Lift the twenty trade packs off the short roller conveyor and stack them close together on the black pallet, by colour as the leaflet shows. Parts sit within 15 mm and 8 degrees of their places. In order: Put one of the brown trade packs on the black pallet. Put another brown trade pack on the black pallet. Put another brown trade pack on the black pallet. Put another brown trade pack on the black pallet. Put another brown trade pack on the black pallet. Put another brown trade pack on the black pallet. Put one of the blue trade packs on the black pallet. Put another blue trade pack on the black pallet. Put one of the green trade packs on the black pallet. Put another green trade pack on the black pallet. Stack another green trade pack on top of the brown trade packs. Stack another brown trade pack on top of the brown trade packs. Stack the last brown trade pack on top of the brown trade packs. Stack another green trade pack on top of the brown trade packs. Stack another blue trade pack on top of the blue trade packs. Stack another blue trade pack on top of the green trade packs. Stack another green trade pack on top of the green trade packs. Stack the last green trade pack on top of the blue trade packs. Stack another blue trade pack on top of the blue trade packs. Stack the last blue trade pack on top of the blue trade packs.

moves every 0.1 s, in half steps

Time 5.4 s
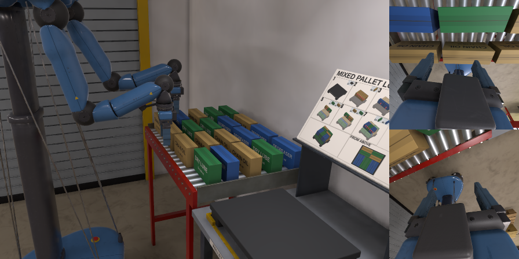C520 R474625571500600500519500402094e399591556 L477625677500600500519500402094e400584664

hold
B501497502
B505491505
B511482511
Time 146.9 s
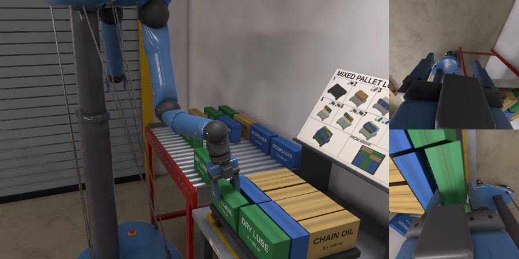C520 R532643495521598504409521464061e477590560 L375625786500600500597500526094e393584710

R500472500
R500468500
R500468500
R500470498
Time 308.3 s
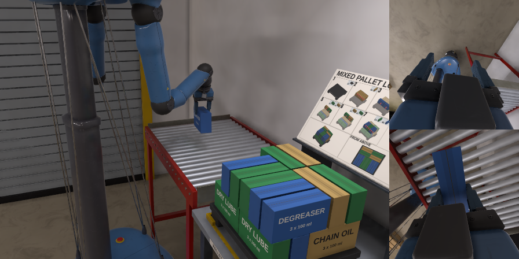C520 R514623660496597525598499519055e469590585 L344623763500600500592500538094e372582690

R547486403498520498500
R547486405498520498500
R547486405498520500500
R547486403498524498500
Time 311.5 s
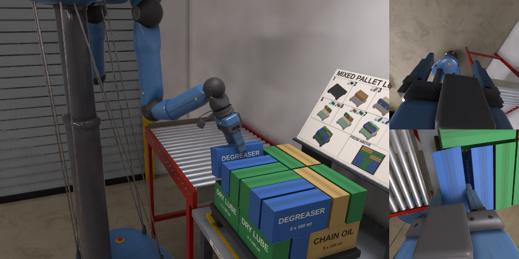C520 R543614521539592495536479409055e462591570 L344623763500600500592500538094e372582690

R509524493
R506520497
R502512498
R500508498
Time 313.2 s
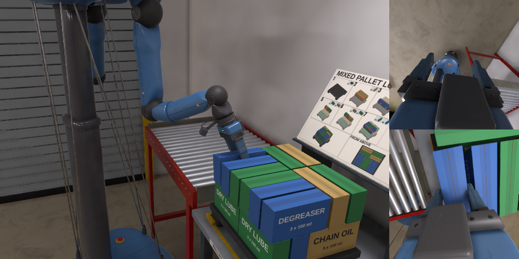C520 R545619520539592494536479409061e462591570 L344623763500600500592500538094e372582690

R500480502
R500476500
R500472498
R500466498
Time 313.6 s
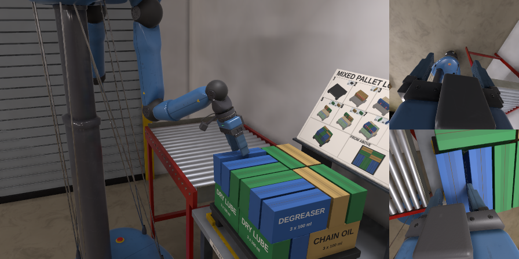C520 R545614520539592494536479409061e464591569 L344623763500600500592500538094e372582690

R500460500
R500458502
R501460510502496500500
R504464521502494498533
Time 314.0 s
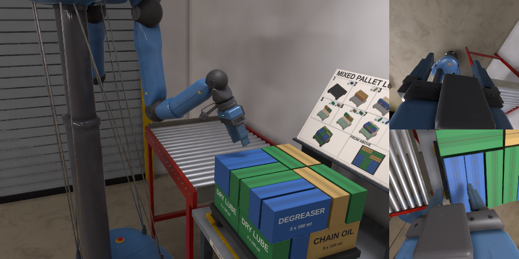C520 R545605521539592495537479409061e467591567 L344623763500600500592500538094e372582690

R504476533500494498500
R505486547500492496500
R507494561502488496500
R508498571502486496500
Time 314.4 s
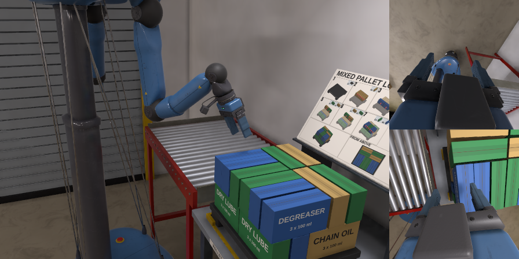C520 R546602531542591498542479412082e465591569 L344623763500600500592500538094e372582690

R509498578503484494500
R511498582505482494500
R512498588505482494500
R512498590505482494500
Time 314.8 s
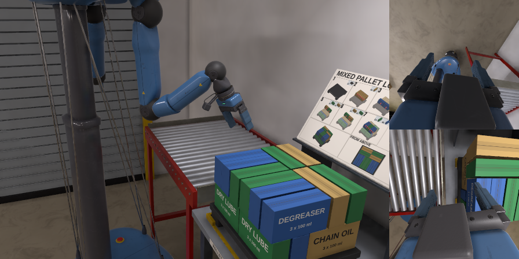C520 R548601549545589505552479417094e459591573 L344623763500600500592500538094e372582690

R510498588505482494500
R509498582505484494500
R508500569505486494500
R508498557504488496500
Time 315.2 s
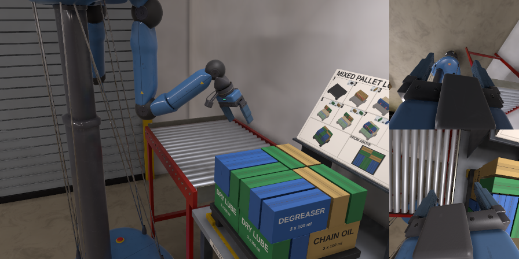C520 R550601567547587513561479424094e455591574 L344623763500600500592500538094e372582690

R505498545502490498500
R504500533502492498500
R502500516
hold
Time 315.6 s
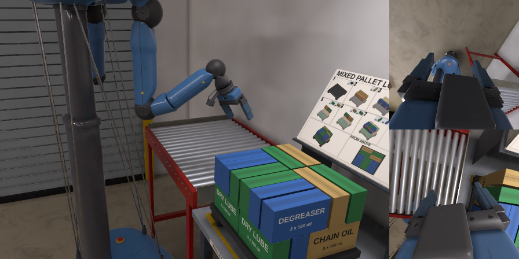C520 R550601575547587517565479427094e455591573 L344623763500600500592500538094e372582690

hold
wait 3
R500502500
hold
hold
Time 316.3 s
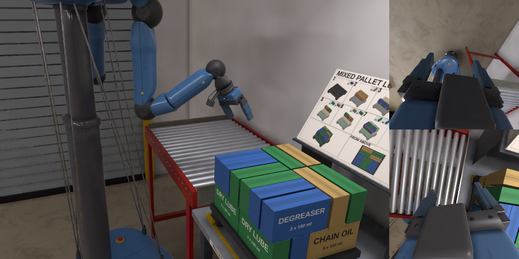C520 R550601575547586517565479427094e455591573 L344623763500600500592500538094e372582690

hold
hold
hold
hold
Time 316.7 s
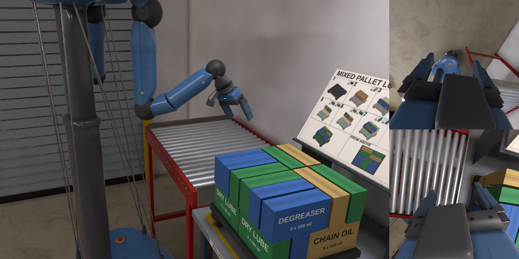C520 R550601575547586517565479427094e455591573 L344623763500600500592500538094e372582690

hold
hold
hold
hold
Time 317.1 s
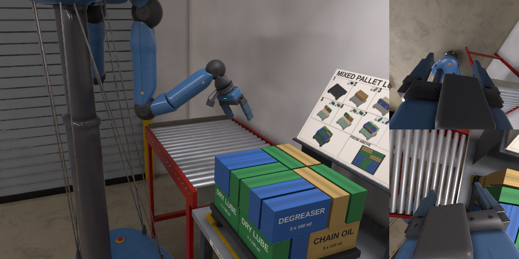C520 R550601575547586517565479427094e455591573 L344623763500600500592500538094e372582690

done
